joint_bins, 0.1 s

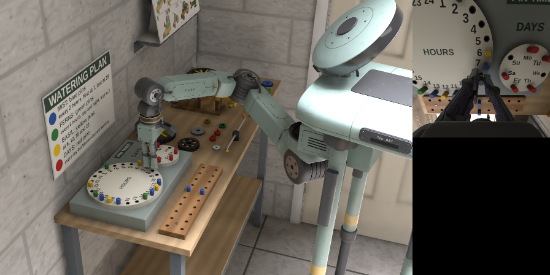R joints 32 106 -76 101 -72 100 -122, 676 173 100, 0 0 -100, 25 -97 0, 11. Torso joints 599. Base. Camera -244 1309 1045, 46 -73 -51, -84 -54 2

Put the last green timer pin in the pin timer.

128 127 127 129 127 127 128 1 128 128 128 128
